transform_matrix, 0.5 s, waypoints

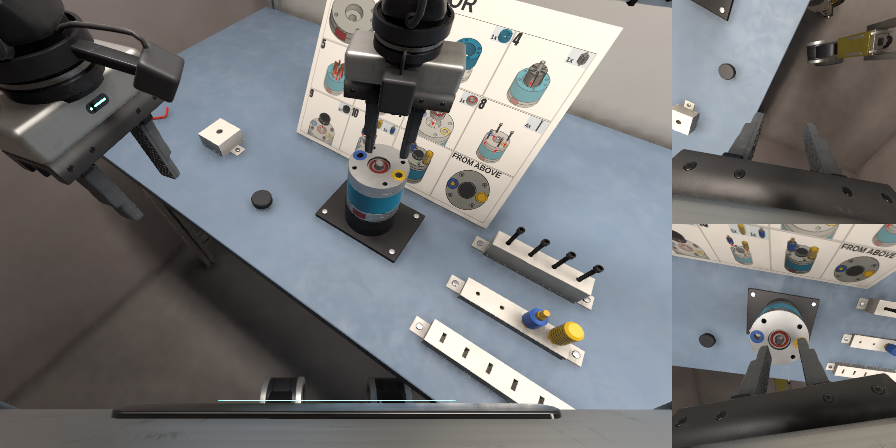R 405 -67 171, 0 0 -100, -24 -97 0, 34. L 313 199 195, 0 0 -100, -93 36 0, 50. Base. Head 0 57. Camera 110 0 440, 54 0 -84, 0 -100 0
right matrix: 0.971 -0.237 0.003 0.405 -0.237 -0.971 0.001 -0.067 0.002 -0.002 -1.000 0.171; gripper: 0.034
left matrix: -0.362 -0.932 -0.002 0.313 -0.932 0.362 -0.001 0.199 0.002 0.001 -1.000 0.195; gripper: 0.050
base: 0.000 0.000 0.000
head: 0.000 1.000

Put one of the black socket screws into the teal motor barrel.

right matrix: 0.971 0.238 0.001 0.376 0.238 -0.971 0.004 -0.138 0.001 -0.004 -1.000 0.170; gripper: 0.031
head: 0.000 0.998
